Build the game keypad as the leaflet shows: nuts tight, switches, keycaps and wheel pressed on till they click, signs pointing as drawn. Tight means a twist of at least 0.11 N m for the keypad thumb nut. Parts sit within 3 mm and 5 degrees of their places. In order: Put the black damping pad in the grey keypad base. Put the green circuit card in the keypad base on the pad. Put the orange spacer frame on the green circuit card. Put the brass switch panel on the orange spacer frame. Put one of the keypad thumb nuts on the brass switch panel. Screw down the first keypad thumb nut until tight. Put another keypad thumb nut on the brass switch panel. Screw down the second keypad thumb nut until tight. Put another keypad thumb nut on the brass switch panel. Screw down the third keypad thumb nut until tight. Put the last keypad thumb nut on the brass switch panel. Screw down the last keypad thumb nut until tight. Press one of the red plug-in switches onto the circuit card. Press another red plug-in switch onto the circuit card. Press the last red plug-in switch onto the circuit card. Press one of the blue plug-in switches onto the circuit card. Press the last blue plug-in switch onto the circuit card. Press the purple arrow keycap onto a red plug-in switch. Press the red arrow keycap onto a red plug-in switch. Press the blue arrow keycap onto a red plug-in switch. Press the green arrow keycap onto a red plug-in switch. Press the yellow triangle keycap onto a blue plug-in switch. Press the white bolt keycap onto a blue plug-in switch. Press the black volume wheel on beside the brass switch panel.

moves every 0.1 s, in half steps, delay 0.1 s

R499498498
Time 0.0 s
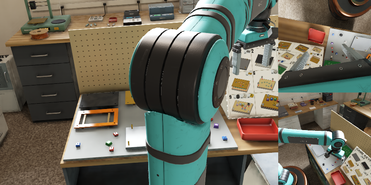C530 R586608456500600500410500457110

B497498500
B488494500
B475488500
R503496493 B462483500
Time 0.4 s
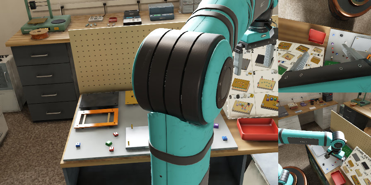C530 R589608453500600499410500457110

B452478500
B444475500
B440472499
B439472499
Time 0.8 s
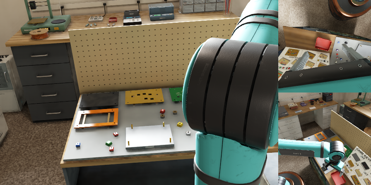C530 R608608438500600500410500457110

B441473499
B446475500
B454478500
B465483500
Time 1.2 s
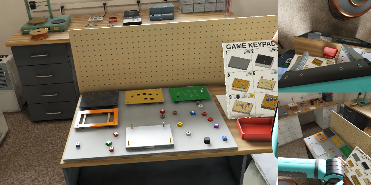C530 R627608422500600500410500457110

B477490500
B489496500
hold
hold
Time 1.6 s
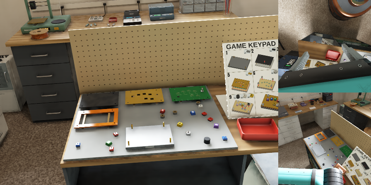C530 R631608418500600500410500457110

hold
hold
hold
hold
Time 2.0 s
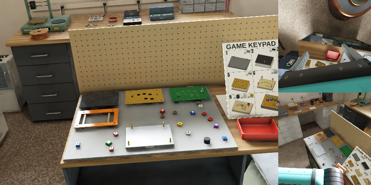C530 R632608418500600500410500457110

R483502504
R465506510500502500500
R439514521
R418518529500504500500
R401522533500504500500
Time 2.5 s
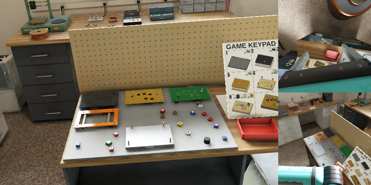C530 R626609420500600499409500458110

R394524533500506500500
R389526534
R386528536501506502500
R385526538
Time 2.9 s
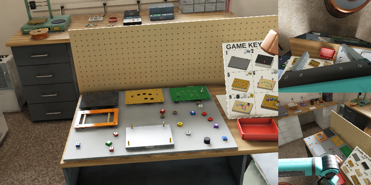C530 R610613426501600499408500460110

R385526538501506502500
R386526536
R388526533503506500500
R387524531
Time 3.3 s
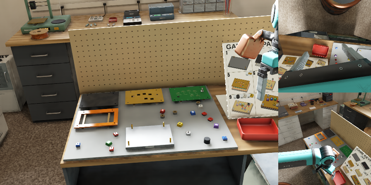C530 R593618432500600499407500463110

R388524528501506502500
R388526528
R389528530501506502500
R387528534
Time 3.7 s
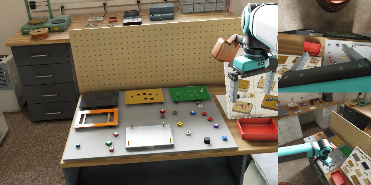C530 R576622437500600499406500465110

R385528538501506502500
R387528538
R395528535501504502500
R410522529501504502500
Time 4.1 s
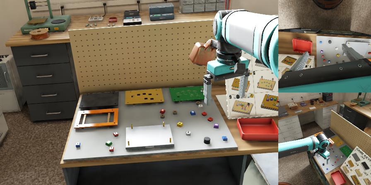C530 R561626442500600500405500468110

R427516522
R453510514
hold
R490500500
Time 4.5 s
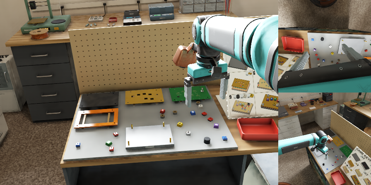C530 R548630446500600500405500469110

hold
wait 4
R499496496
R499494496
hold
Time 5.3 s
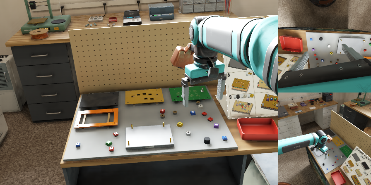C530 R547630446500600500405500469110

hold
hold
hold
R484498499500496500500
R467498501500490500500
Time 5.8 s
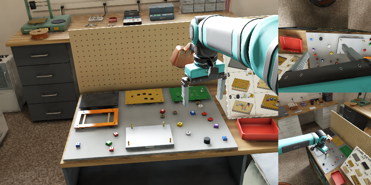C530 R547630446500600500405500469110

R439502504500480500500
R417504507500472500500
R400506512500466500500
R390508514500462500500
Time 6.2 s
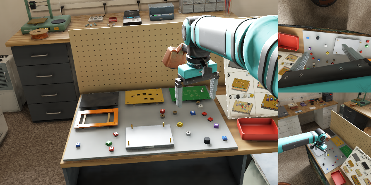C530 R538630447500600500408500460110

R385508518500460500500
R383508519500460500500
R383506519500460500500
R385508518501460502500
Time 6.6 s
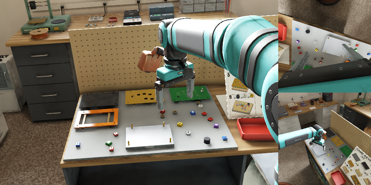C530 R523631450501600500417500444110

R387508516501462502500
R390508514500464503500
R405506511500470503500
R426506510498476501500
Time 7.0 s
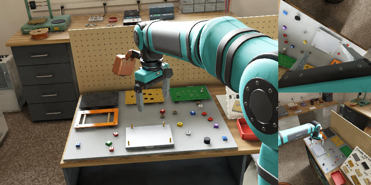C530 R504633453500600500432500426110

R455504505500484500500
hold
hold
hold
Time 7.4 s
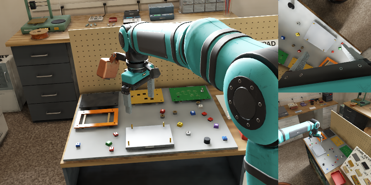C530 R496634454501600500439500421110

hold
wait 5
R490502510503496500495
R476506522507490500486
R454512540512480496500
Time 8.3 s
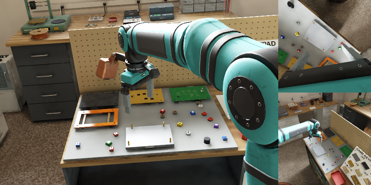C530 R496634455500600500440500420098

R439514553517472496489
R427518564520466493500
R422522570523464494490
R419526577524462493500
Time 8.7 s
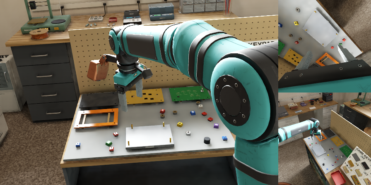C530 R487637463502600508452508413076

R416528579523462494490
R416528582523462494500
R415528580523462494489
R413526578525462494500
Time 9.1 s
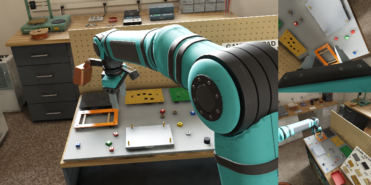C530 R474641475503598520471520407055

R415526577525462494491
R415524574525462494500
R420522571523464494495
R431518561518468495500
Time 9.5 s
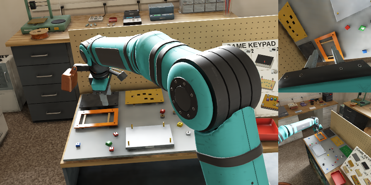C530 R462645486502595531488531406045

R446512548515476497500
R468506530510484497500
hold
hold
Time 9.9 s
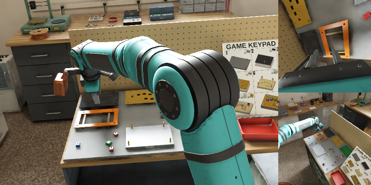C530 R452648494499592540503540408040

hold
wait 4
R503496500
hold
hold
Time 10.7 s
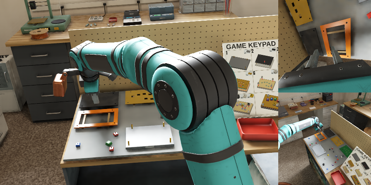C530 R452648495499591541504541409040

hold
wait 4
R499506506503500500497
R498516514506500501492
R494530526510500500500
